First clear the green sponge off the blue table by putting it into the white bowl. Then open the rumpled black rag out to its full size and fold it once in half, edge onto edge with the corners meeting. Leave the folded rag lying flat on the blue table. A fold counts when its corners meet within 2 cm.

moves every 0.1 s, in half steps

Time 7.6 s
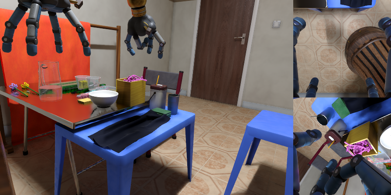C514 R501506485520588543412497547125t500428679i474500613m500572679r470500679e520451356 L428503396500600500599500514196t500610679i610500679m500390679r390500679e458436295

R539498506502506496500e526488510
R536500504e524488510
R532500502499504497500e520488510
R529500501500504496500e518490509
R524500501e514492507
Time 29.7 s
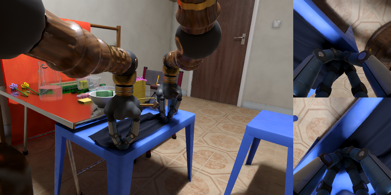C514 R529582476500600500420500560000t500494681i512500680m499512680r490502680e531491373 L483582405500600500580500440000t500510679i511502676m502492679r492500680e456491306

R496496498 L496492500
R494484499 L495480502i473498481
R492470503 L494470504
R491462505 L491462505
R491460505 L491462505
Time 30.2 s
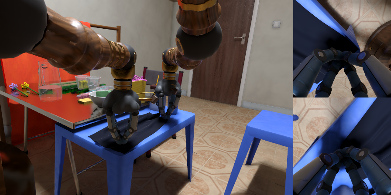C514 R528577477500600500420500560000t500494681i512500680m499512680r490502680e531491373 L482576407500600501580500440000t500510679i511502677m502492679r492500680e457491305

R491466505 L492468503
R492472503 L494474504
R492478503 L494478504498500499500
R496486500 L496486500
R498494499 Lt500479487i476498484m498529480r531500477
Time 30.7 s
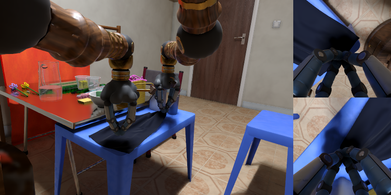C514 R526570478500600500420500560000t500494681i512500680m499512680r490502680e531490374 L480570408500600500580500440000t500510679i511502677m502492679r492500680e458489306

Lt500486491i485498490m499520487r522501485
Lt500493495i494497496m500511493r513502491
Lt500498498i501498500m500504498r506502496
Lm500504497r506502496
Lr506502496
hold
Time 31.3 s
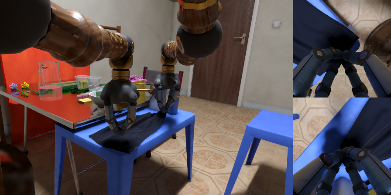C514 R526570478500600500420500560000t500494681i512500680m500512680r490502680e531490374 L480570407500600500580500440002t500512679i514501678m503490679r490500680e458489306

Lt500500499i503498501m500500499r502502499
Lt500497499i500498501m500502500
Lt500497499r502502499
hold
Lt500497499i497499500
Li496499500
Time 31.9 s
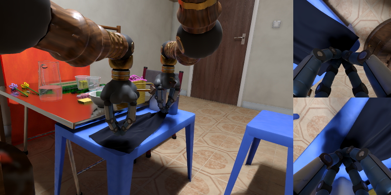C514 R526570478500600500420500560000t500494681i512500680m500512680r490502680e531490374 L480570407500600500580500440003t500512680i515501680m503489680r489500681e458489306

hold
Li495499499
Li494499499
Lt500500499i498499499m500499499r498502499
R499498497 L504502500t500507498i504499498m500493498r492502498
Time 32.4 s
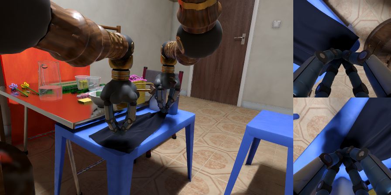C514 R526570478500600500420500560000t500494681i512500680m500512680r490502680e531490374 L480570407500600500580500440005t500512679i513501681m502488680r487500680e458489306

R500502496 L513508502t500512499i511499499m501487499r487502499
R499504493 L519514502t500516500i516499500m501483500r484501500
R497506492 L521516502502500501500t500513500i514499500m500486500r486500500
R496506494 L518520500t500507500m499492500r492499500
R498506495 L513524500i503500500
